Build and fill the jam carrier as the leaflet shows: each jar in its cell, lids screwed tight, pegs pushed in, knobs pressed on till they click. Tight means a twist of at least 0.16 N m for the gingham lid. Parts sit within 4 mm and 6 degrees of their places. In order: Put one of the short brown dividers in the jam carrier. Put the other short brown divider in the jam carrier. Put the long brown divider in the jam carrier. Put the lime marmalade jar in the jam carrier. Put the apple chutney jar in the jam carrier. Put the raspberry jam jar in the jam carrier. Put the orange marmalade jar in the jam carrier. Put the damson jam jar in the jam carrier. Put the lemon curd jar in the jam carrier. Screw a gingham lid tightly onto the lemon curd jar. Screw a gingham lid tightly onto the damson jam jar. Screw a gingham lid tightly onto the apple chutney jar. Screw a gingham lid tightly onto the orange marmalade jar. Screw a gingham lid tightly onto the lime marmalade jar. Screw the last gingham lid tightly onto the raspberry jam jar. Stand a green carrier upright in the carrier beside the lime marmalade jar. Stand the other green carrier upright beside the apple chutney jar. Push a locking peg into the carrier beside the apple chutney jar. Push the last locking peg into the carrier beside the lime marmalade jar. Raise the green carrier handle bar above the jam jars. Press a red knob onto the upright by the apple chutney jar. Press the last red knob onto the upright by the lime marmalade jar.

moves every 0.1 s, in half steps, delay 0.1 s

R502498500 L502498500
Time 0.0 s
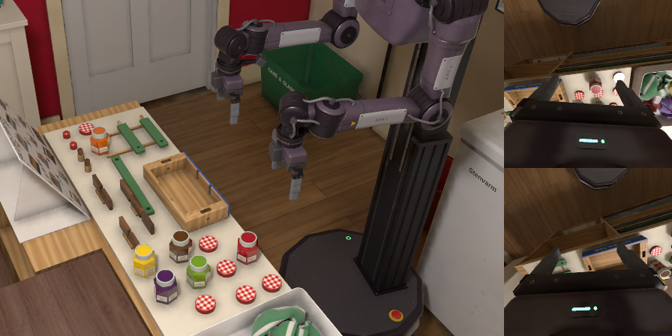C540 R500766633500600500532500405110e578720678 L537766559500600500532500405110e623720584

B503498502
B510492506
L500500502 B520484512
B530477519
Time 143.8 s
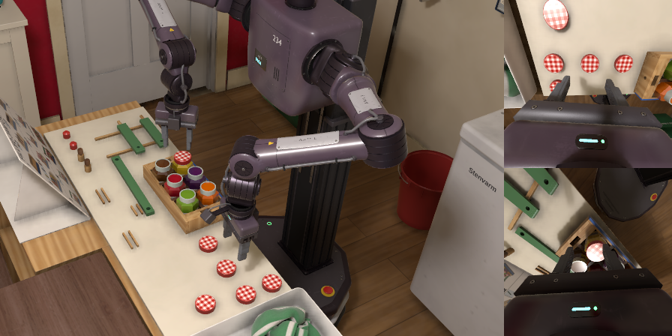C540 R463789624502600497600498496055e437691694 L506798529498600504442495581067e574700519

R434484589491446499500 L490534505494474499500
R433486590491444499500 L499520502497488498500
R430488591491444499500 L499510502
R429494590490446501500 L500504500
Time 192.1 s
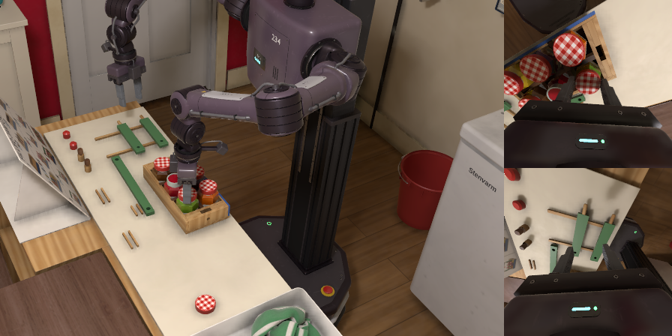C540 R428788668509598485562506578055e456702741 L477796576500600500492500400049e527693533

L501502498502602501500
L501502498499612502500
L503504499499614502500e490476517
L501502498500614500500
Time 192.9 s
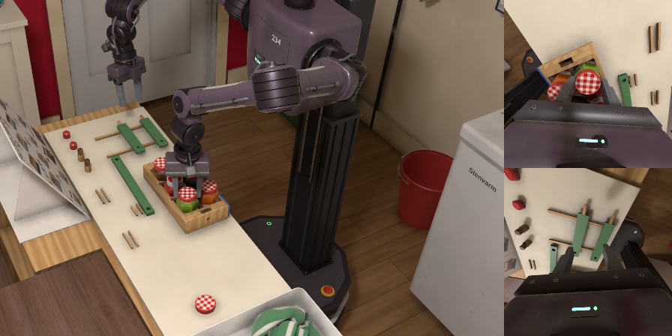C540 R428788668509598485562506578055e456702741 L476796576500600500400500503049e525683538

L501502498500616500500e496506500
L501502498500614500500
L501504498501614503500e497504501
L501504498501614503500
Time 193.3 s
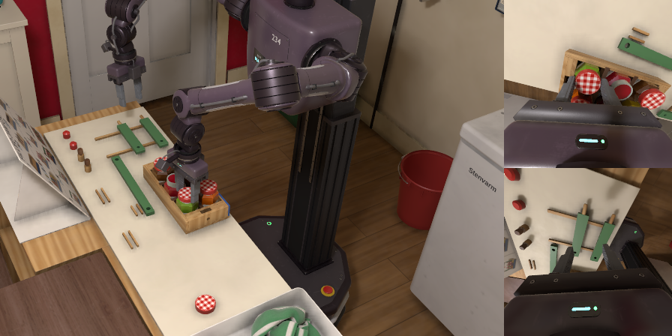C540 R428788668509598485562506578055e456702741 L476796576500600500438500579049e524683539

L500504500500614500500e496508500
L500504500500616500500e498512496
L500504500502614501500e498504499
L503504499501614503500e499502502
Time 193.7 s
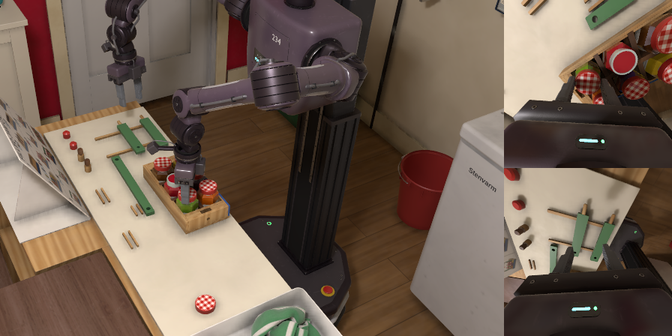C540 R428788668509598485562506578055e456702741 L476796576501600500521500598049e524683539

L502504501501614503500e499500502
L502504501500614500500e499504497
L503504499500610500500e496506500
L503504499502600501500e497504501
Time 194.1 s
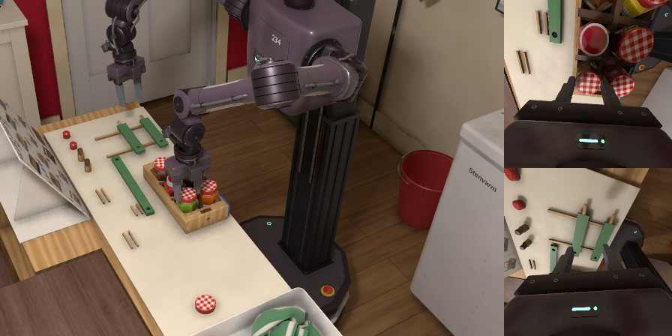C540 R428788668509598485562506578055e456702741 L476796576500600500588500547049e524683539

L503502499502590501500e499506497
L500502500499572502500
L500502500499554502500
L500502500502542501500
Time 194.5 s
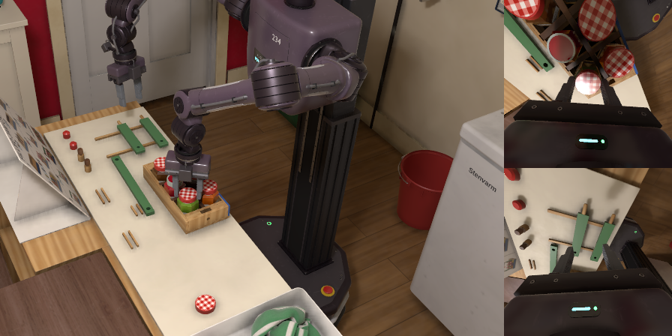C540 R428787668509598485562506578055e456702741 L477797576500600500599500484049e524683539

L500500500502532501500
L498500499499520502500
hold
hold
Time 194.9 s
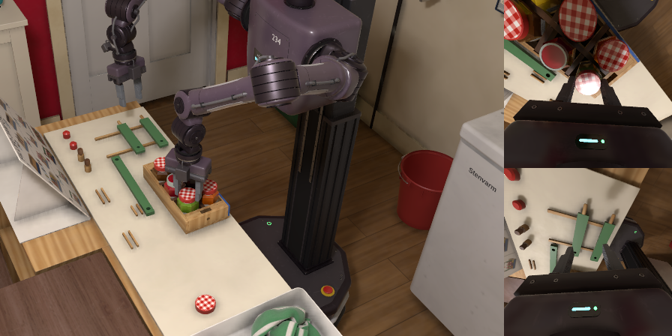C540 R428788668509598485562506578055e456702741 L477797576500600500593500464048e524681540

L498500499502486501500
L498500499502468501515
L501500498500474500507
hold
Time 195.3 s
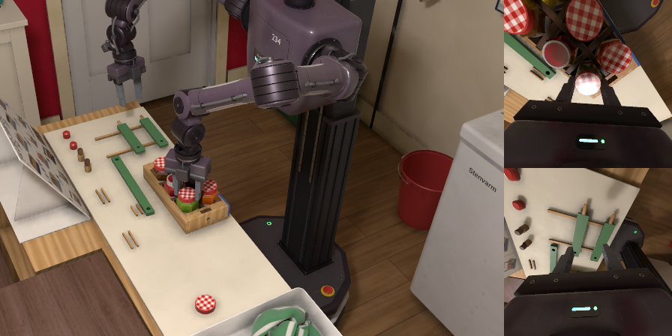C540 R428788668509598485562506578055e456702741 L476797576500600501597500475047e524682539

L504500498499498502500
hold
hold
hold
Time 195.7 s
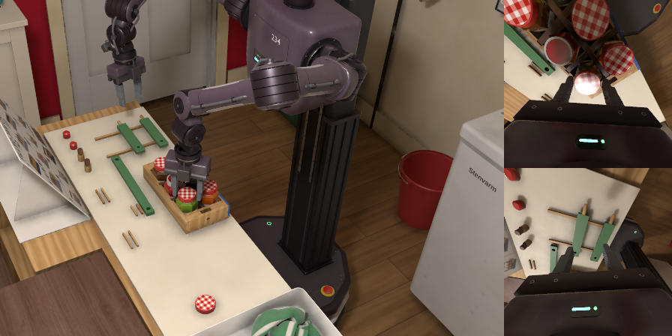C540 R428788668509598485562506578055e456702741 L477797576500600500598500479055e525683539

hold
hold
L503484499500500500509
L502470497500498500500
L506468483500486500500
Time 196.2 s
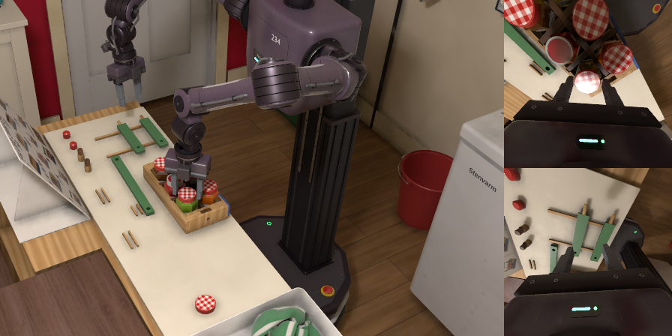C540 R427788668509598485562506578055e456702741 L476795576500600500598500479055e525682539

L510476464500470500500
L515486437500450500500e545520462
L521494412501432498500e558534451
L525502398501420498500
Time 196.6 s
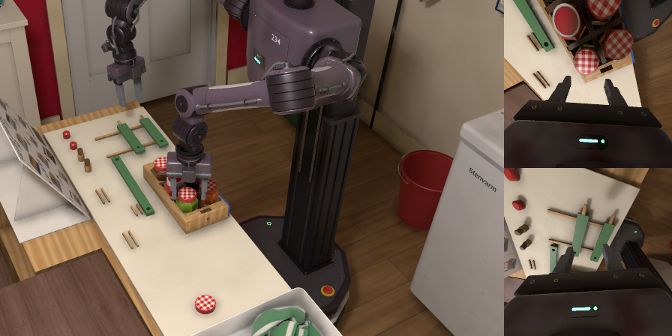C540 R428788668510598485562506578055e456702741 L479790565500600500600500509064e532682534

L526508392500414500500
L526514389499412502500e560542464
L525516391498412499500e551544470
L527520390498412499500
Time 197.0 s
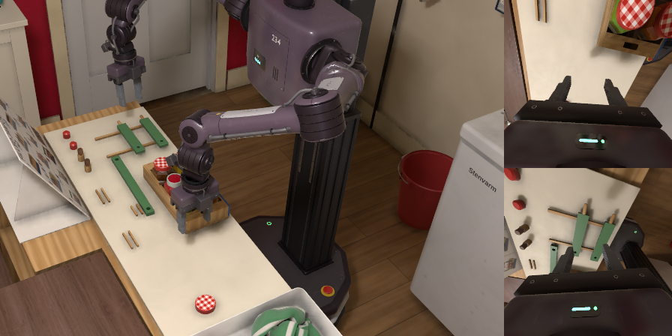C540 R428787668509598485562506578055e456702741 L484793541500600501573500569064e547689524

L526522392500414500500
L525526394500416500500
L523528397498418499500
L520528409498426499500
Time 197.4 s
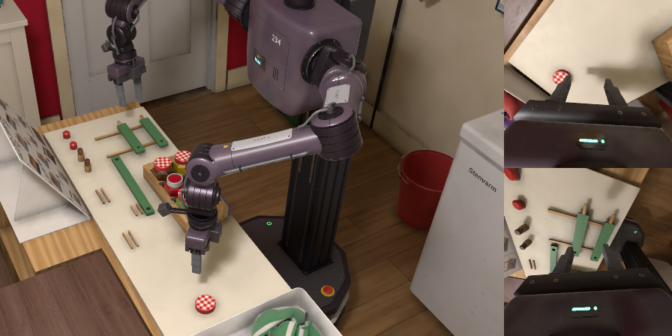C540 R428787668509598485562506578055e456702741 L489798517500600501515499599064e556697520

L517526426499440502500
L512522449499460502500
L509518470498476499500
L504512486498488499500
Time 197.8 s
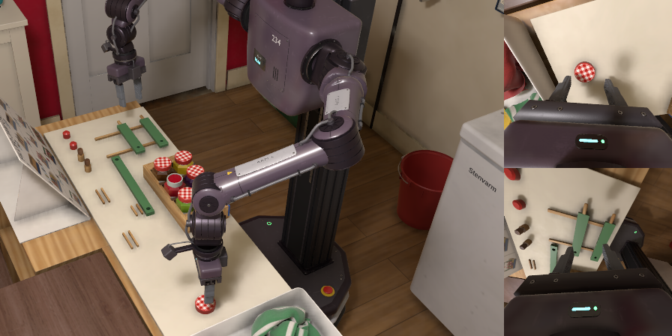C540 R428787668509598485562506578055e456702741 L492804502500600501474499597064e558702519

L502508497
L502502501499500502500
hold
L502498501
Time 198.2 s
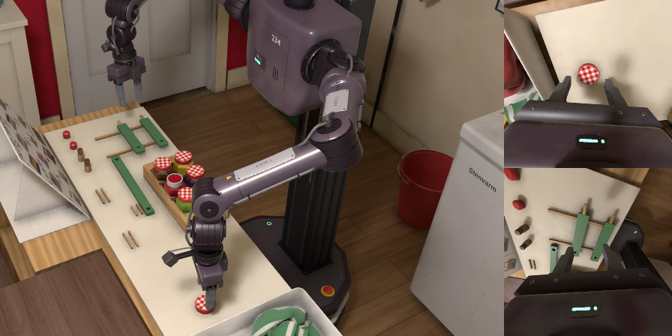C540 R428788668509598485562506578055e456702741 L493806501500600500471500596064e557703519

L502498501500500500500
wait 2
L501498503
hold
L501498503
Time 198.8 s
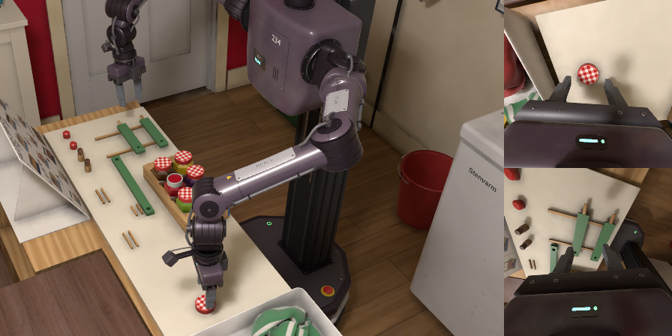C540 R428787668509598485562506578055e456702741 L493805501500600500471500596064e557703519

hold
hold
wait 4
L503518499
L504536500e482512503
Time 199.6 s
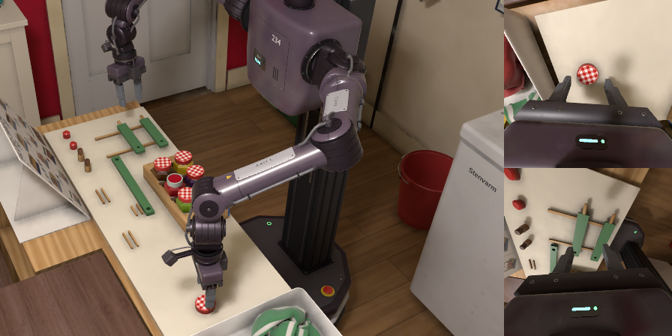C540 R428787668509598485562506578055e456702741 L492807501500600500471500596064e557704519

L504542500
L500532500499500502500
L502522501
L503512502
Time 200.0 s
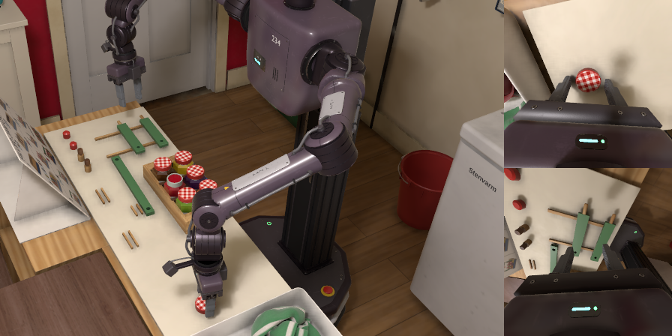C540 R428787668509598485562506578055e456702741 L493815501500600500471500596064e554707520

hold
hold
L502498501500500500460
L502498501500500500460
L500498500500500500460
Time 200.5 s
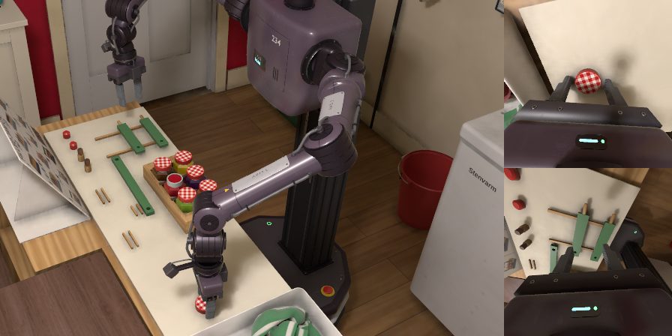C540 R428787668509598485562506578055e456702741 L493815501500600500471500596058e554707520

L502500501500500500460
L502500501500500500490
L502500501500500500490
L502500501500500500490
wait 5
L500486507500494500500
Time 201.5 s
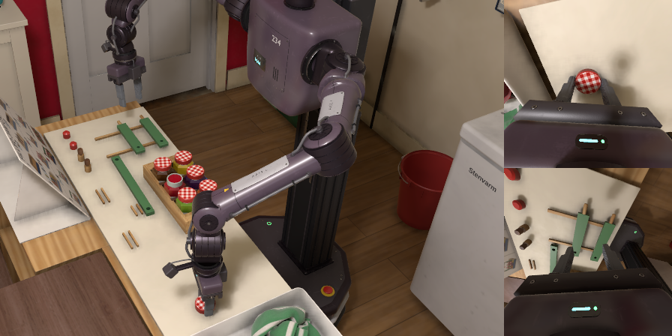C540 R428788668509598485562506578055e456702741 L493815501500600500471500596048e554707520

L498474518500484500500
L491464541500464500500
L483458567500442500500
L476456589500422500500
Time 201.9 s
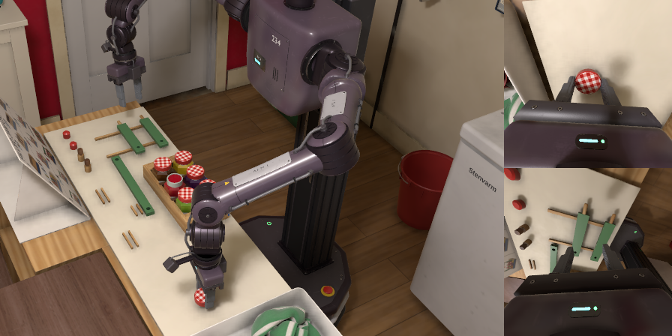C540 R428787668509598485562506578055e456702741 L491811506500600500457500590048e556706519

L472456603500410500500e485494502
L472458607500404500500e474494505
L469458608500402500500e459498510
L472462607503402499500e452504513
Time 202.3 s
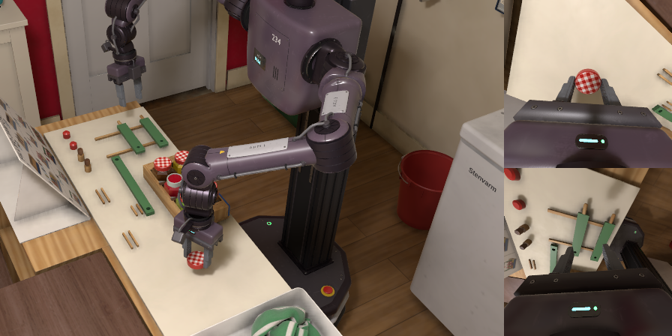C540 R428788668510598485562506578055e456702741 L484800530499600499407500537048e552704520

L473462605503404499500e448502515
L474466604501406498500e442500518
L472468603500408500500e436500524
L472470603502408501500e436484529
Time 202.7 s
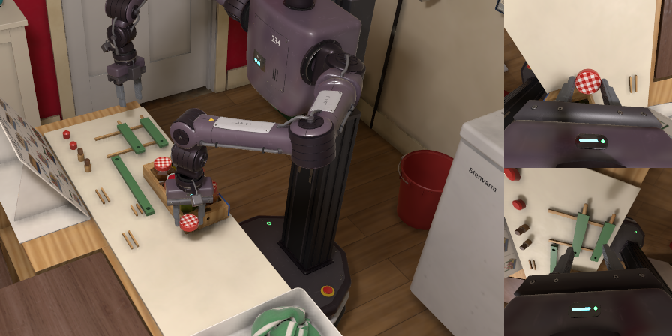C540 R428788668509598485562506578055e456703741 L479793551500600500403500474048e543705523

L473474601502406501500e429470539
L473474601500406500500e426458548
L472478603503408499500e426446560
L476486593503416499500e436446562
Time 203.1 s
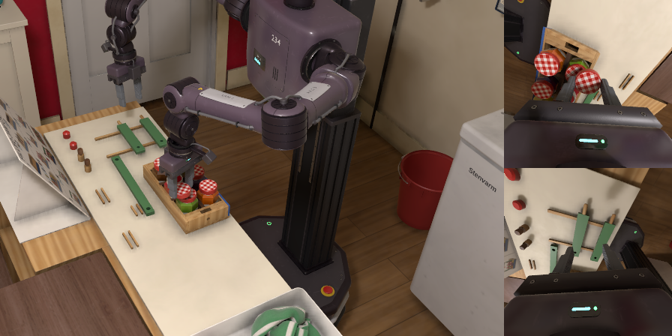C540 R428788668509598485562506578055e456702741 L472787574500600499444499417048e528698531

L483498574500430500500e452462552
L489510549502450501500e466490536
L495518523502474501500e481510516
L500522507e487520506
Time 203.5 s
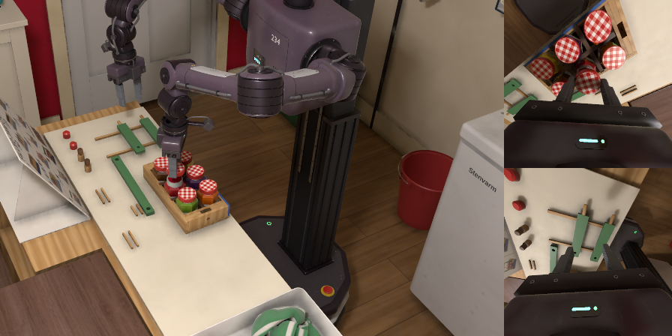C540 R428788669509598485562506578055e456702741 L467787590500600500493500400048e517690543

L502516501
L503508499
hold
hold
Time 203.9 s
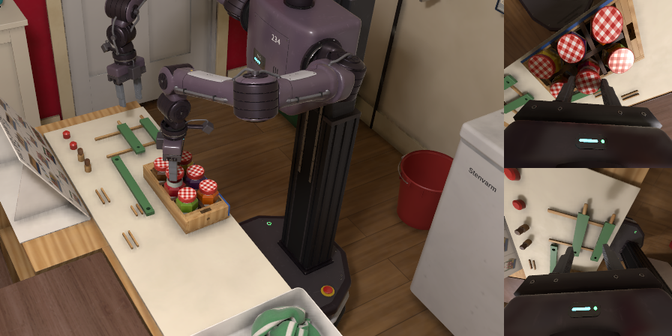C540 R428788668509598485562506578055e456702741 L467790591500600500497500400048e515693543

hold
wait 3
L504498498
hold
hold
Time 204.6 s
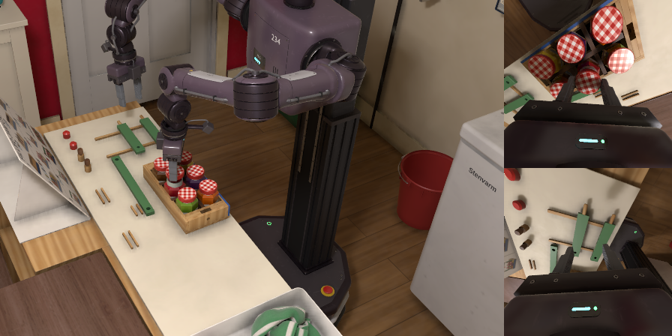C540 R428788668509598485562506578055e456702741 L467790591500600500496500400048e516693543

L503500499
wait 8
L503504499500498500500
L503512499
L503518499
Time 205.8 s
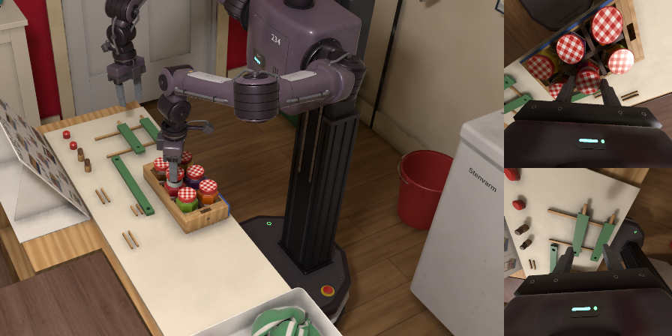C540 R428788668509598485562506578055e456702741 L467791591500600500497500400048e516693543

L503518499
L501514498
L500510500
L502508501
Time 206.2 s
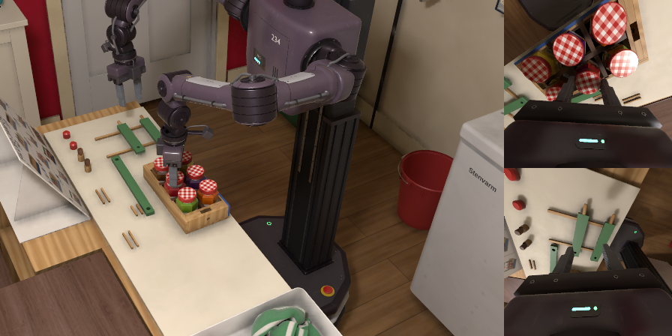C540 R428788668509598485562506578055e456702741 L467795591500600500497500400048e515696543

L504504500500504500500
L503502499500526500500
L503502499502554501500e498486508
L503502499502582501500
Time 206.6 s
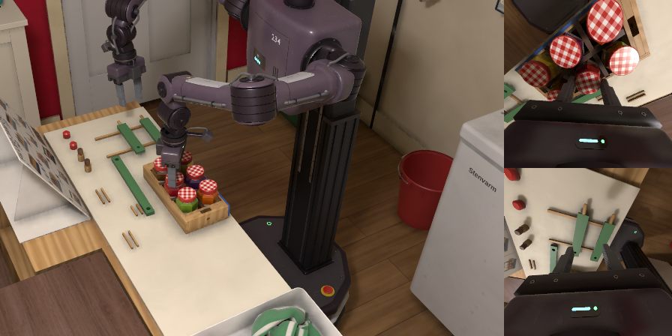C540 R428788668509598485562506578055e456702741 L467796591500600500483500401048e514696543

L503502499500602500500
L503502499500610500500e494470517
L503502499500614500500
L503502499500616500500
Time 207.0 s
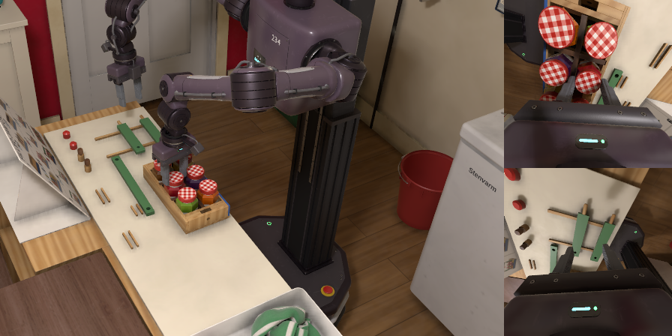C540 R428787668509598485562506578055e456702741 L467796591500600500420500441048e514690546

L503502499499614502500e494470522
L503502499499614502500
L503502499500614500500e493470526
L503502499500614500500
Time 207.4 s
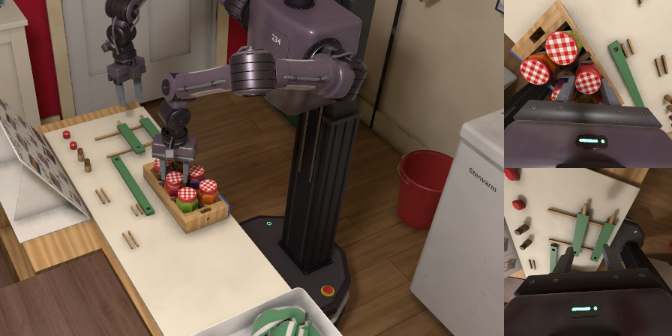C540 R428788668509598485562506578055e456702741 L467796591500600500406500535048e513681552

L501502498500614500500e495488516
L501502498500614500500e496500507
L501502498501612503500e498500503
L501502498501612503500e497504501
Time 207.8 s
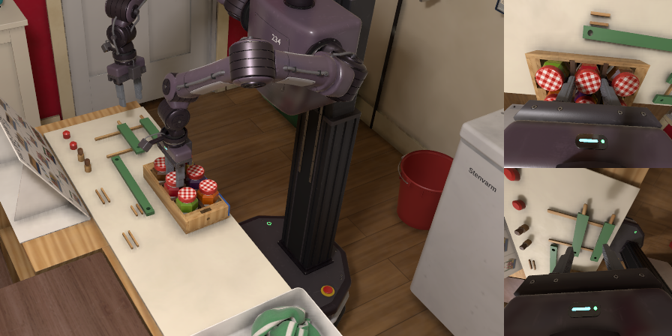C540 R428788668509598485562506578055e456702741 L467796591500600500456500590048e512679554

L501502498499614502500e496504502
L500502500500614500500e497502505
L500502500500614500500e497506501
L502502501501614503500e497508498
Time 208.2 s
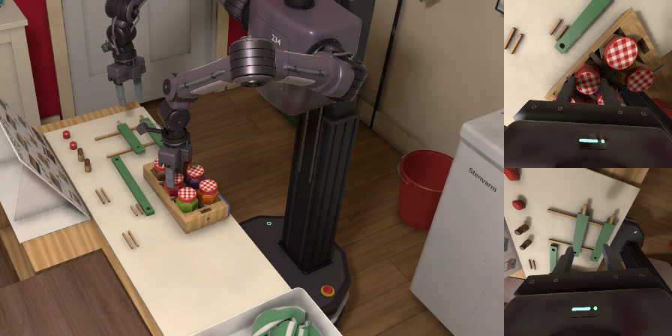C540 R428788668509598485562506578055e456702741 L467796591500600500541500591048e512679554

L502504501502612501500e497502501
L502504501500612500500e497506501
L502502501500608500500e496504502
L502502501500600500500e497504501
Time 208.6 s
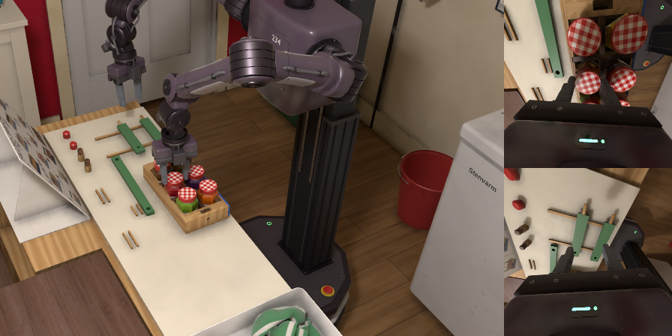C540 R428788668509598485562506578055e456702741 L467796591500600500596500529048e512679554

L501502498501588503500
L500502500502570501500
L500502500500554500500
L500502500499542502500
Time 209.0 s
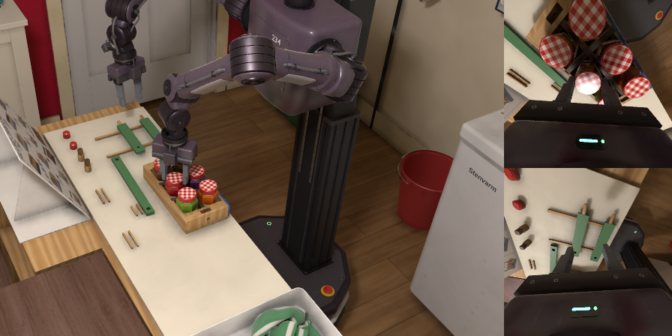C540 R428788668509598485562506578055e456702741 L467797591500600500595500470048e512678555

L500502500499532502500
L500500500502520501500
L500500500502510501500
hold
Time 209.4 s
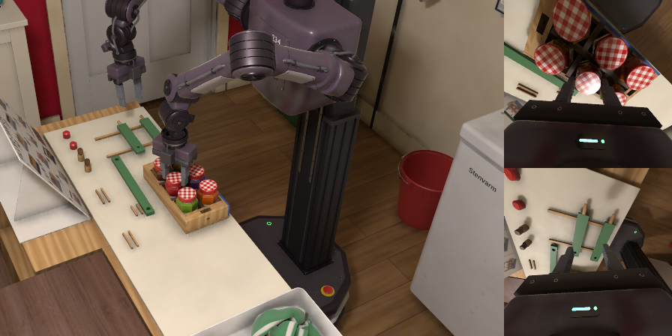C540 R428788668509598485562506578055e456702741 L467797591500600500589500454048e512676557

hold
L500500500499482502500
L500500500499464502514
L503500499500472500507
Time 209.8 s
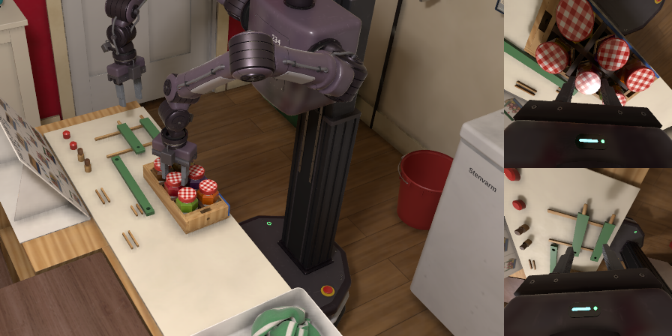C540 R428788668509598485562506578055e456702741 L467797591500600500592500462048e512677556

L503500499
hold
hold
hold
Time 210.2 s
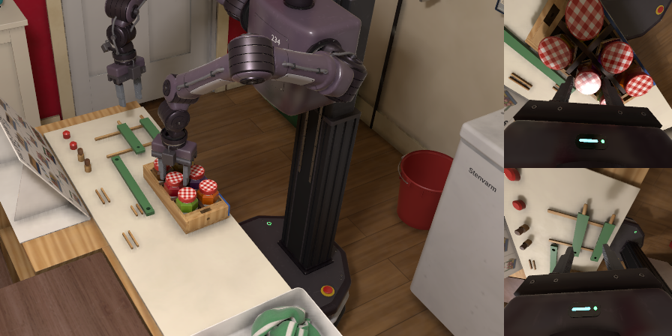C540 R428788668509598485562506578055e456702741 L467797591500600500595500469055e512678555

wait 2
R501502494496508495491 L503484499500498500500
R498512487492518490500 L505470496500496500500
R495532481486526484500 L515468483502488501500
R493550477484532481500 L526472469503478502500
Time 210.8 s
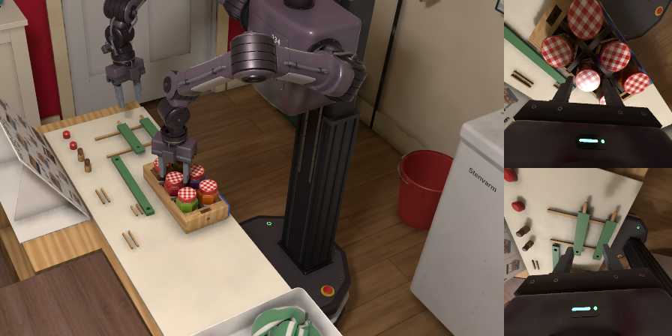C540 R427789667512598482567506574055e456703741 L467794591500600500596500471055e514676555

R493556477484532481500e489524491 L542476446503462502500e556508431
R494554480487528483500e488526488 L557480427505448503500e578520411
R497542486491518488500 L566484416508442502500e597530407
R501524491494510494500 L568484412507438500500e608542411
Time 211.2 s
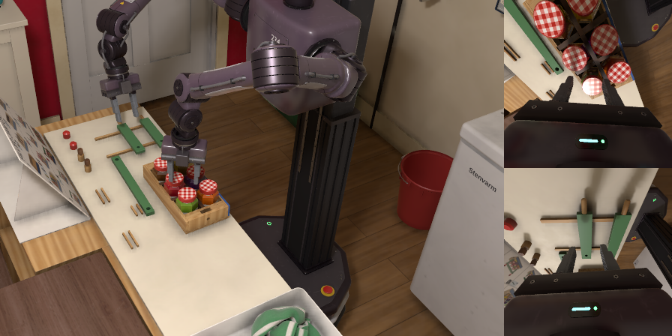C540 R425801662521592467583501556046e454707739 L475788580498600503600502499055e527676540

R502514497 L570486412507436500500e615546427
R502508501498502499500 L569490413507438500500e623546441
L568492412508438498500e622550457
L569496411509436496500e619544474
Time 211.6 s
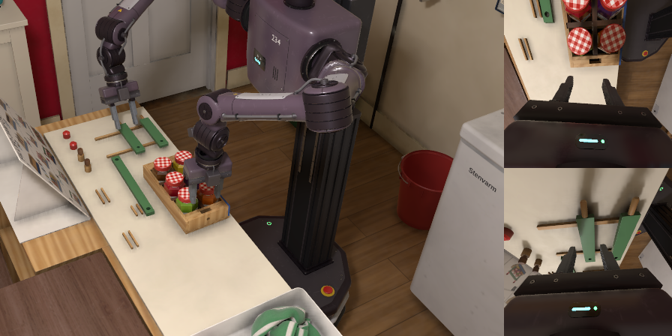C540 R425805661522591464586500552046e453708738 L490785560495600507589502545055e554686523

L569498411509436496500e612538489
L568498412509438496500e603538500
L561502423509446496500e586538506
L551506435509454496500e560530509
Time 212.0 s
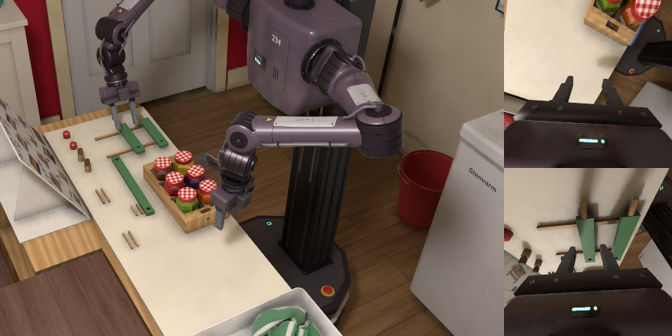C540 R425805661522590464586500552046e453708738 L505785540492599512557495582055e581695520

L535508454505468496500
L522508471501480498500
L513508487501490498500
L506506494500496500500
